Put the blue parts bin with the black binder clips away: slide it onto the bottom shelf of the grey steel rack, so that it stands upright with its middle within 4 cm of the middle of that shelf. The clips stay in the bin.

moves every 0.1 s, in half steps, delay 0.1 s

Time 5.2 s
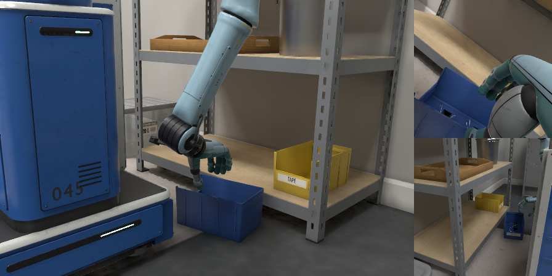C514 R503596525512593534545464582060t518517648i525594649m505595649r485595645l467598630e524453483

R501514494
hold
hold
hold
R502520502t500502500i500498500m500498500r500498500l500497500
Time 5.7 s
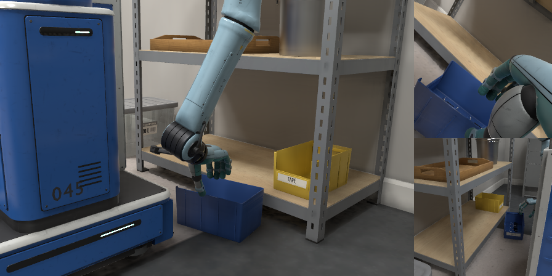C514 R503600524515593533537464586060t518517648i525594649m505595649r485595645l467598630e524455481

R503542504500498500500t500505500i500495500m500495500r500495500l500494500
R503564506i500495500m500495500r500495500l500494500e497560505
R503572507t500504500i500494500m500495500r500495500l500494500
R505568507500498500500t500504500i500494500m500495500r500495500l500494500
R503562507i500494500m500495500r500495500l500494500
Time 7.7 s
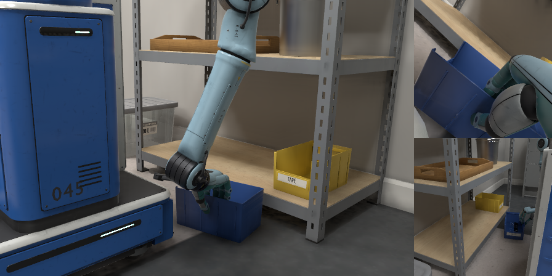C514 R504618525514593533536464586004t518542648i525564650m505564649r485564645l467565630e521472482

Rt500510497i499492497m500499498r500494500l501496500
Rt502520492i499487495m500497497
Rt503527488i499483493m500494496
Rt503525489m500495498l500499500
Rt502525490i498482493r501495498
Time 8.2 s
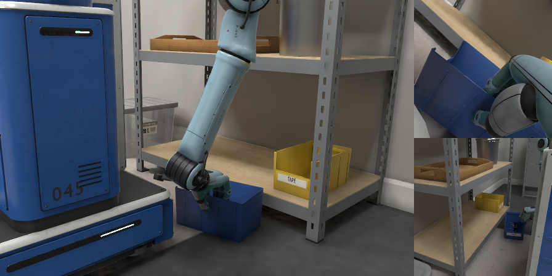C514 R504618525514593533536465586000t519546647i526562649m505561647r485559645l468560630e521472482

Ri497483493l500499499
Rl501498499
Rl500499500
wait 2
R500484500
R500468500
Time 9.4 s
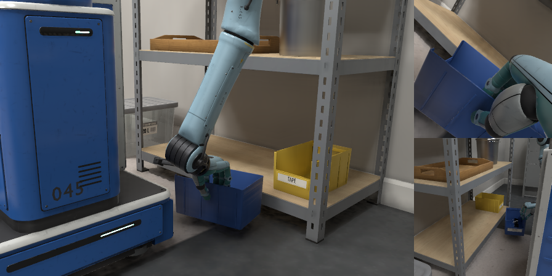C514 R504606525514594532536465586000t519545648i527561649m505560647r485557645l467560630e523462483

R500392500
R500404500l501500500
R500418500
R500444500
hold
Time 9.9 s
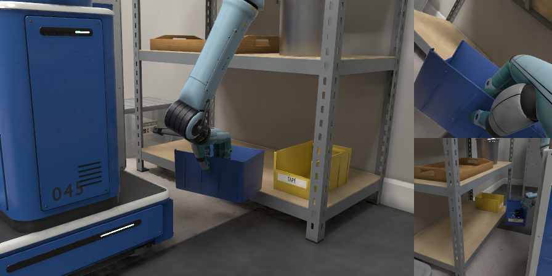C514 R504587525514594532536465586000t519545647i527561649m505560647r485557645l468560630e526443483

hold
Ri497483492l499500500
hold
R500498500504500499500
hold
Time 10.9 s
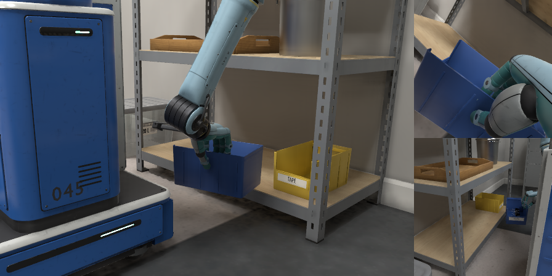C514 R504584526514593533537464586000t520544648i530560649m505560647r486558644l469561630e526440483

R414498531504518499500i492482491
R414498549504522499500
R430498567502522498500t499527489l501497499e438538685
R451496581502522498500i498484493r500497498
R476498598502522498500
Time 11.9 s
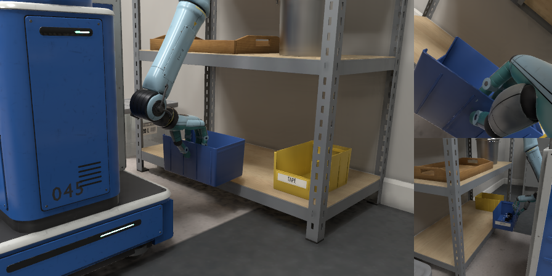C514 R491585557522593529559464572000t521543648i532559649m505559647r485558645l469561631e498444543

R549506637502518498500i494482491m501497498r501496498
R553514636501518496500t503527489i500486494
R558522631501516496500i502488495
R559528625502514498500
R560528610500510498500i500484493r500498499l499499500
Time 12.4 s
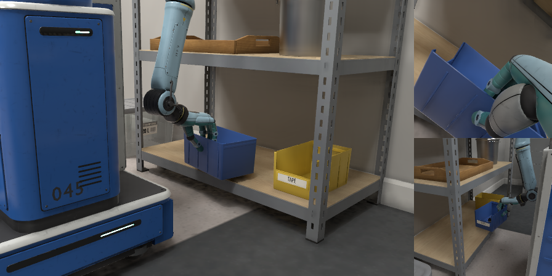C514 R500588583526593526567463564000t518544647i524561649m506560647r486557644l469559630e481439562

R560526596
R558518580500504498500
R556512567i496482492
R554504559502502498500
R553502551
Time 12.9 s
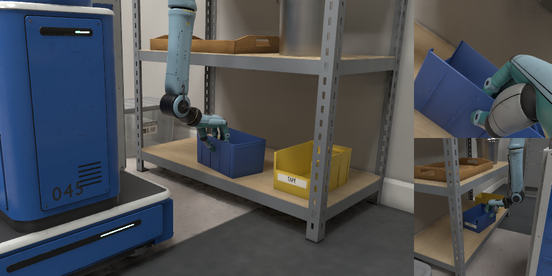C514 R512593601526593524570464562000t520544648i529560649m506560647r485557644l468559630e479442566

R553498551i494482491m500497499l500499499
R552498547
R550498547
R550500547i493481491
R543500543
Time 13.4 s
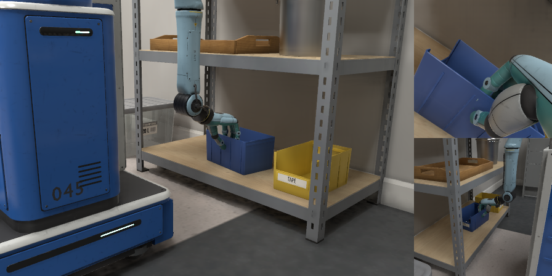C514 R522593611527593524570464562000t520544648i530560649m505559647r485558644l468560630e481443565

R536498536i495482491l501498499
R525498524i500486494r501497499
hold
hold
Rt504526490m500496498l500499500
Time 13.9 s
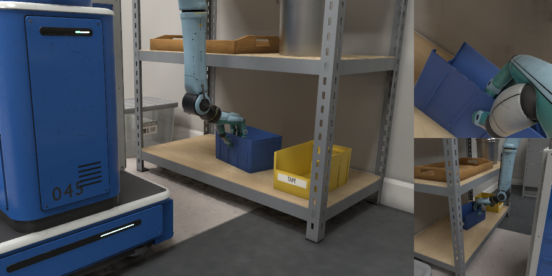C514 R528593616527593524570464562000t517545647i523561649m505560648r486557644l468559629e483444565

hold
hold
R502498502500500500500t503518493i501489496m500497498r500498499
R503500504t501505498i500497499m500499499r500499500
Rt500499500i499500500m500501500r500501500l500501500
R502500502i499501500
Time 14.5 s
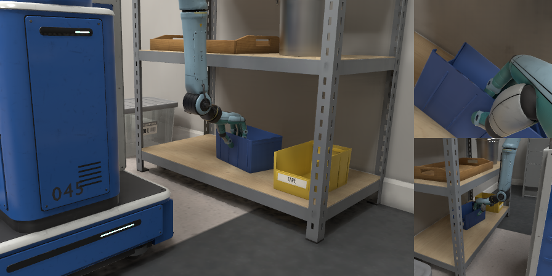C514 R528593617527593524570464562000t518544647i523562649m505560647r486557645l468559630e483444565

Rm500501500r500502500l500502500
R500498500t500500499i500501500m500501500l500502500
R498486498t500497500i500504500m500504500r500504500l500504500
R495472497t500493500i500509500m500510501r500508500l500506500
R488452492t500490500i501511499m500513501r500510499l499514500
R479438488t500490500i502513500m500513501r500513500l499516500
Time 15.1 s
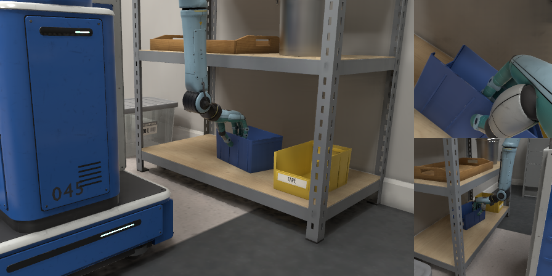C514 R528591617527593525570463561013t518538647i523569649m505568648r486564644l468565630e483442565

R460424475t500490501i502512500m500512501r500515500l500512501e491418514
R442418466t500490500i501511500m500512500l499515500
R424428454t500489500i500511500m500512500r499515501l500514500
R412444446t500489500i500511500m500511500r500513501l500514500
R409464442t500489500i500511500m500511500r500513500l501509500
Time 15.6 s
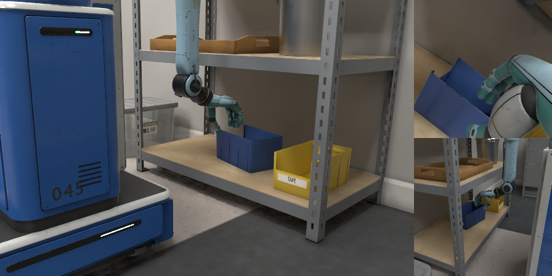C514 R518576611527593525570463561050t517521648i525589649m505589649r485586645l467591630e481427567

R412476446t500489500i500510500m500510500r500512500l500510500
R422488454t500493500m500507500
R433494462t500498500
R456498474l500502500
hold
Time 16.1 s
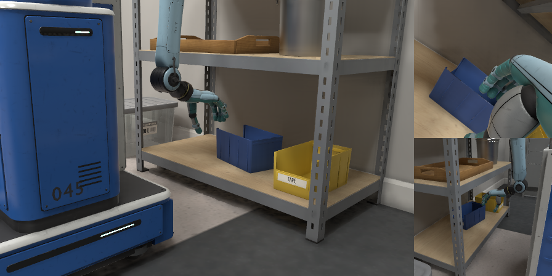C514 R503572601527593525570463561073t517510648i525600649m505600649r485601645l467603630e472421570

R491500494
hold
hold
hold
hold
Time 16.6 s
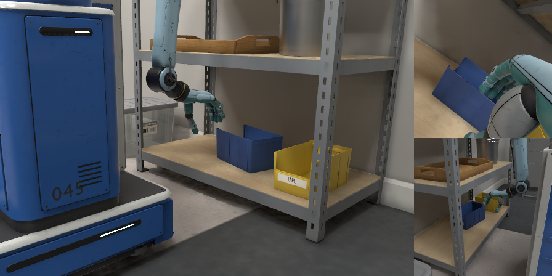C514 R501572600527593524570464562072t517510648i525600649m505600649r485601645l467604630e471421571

hold
hold
hold
hold
hold
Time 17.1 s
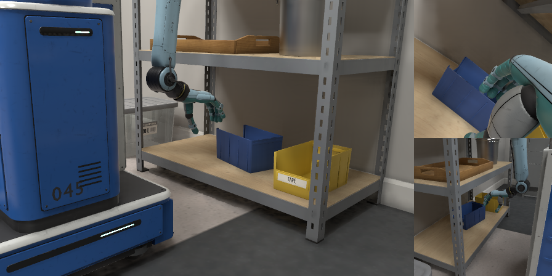C514 R501572600527593524570464562072t517510648i525600649m505600649r485601645l467604630e471421571

hold
hold
hold
hold
hold
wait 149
done
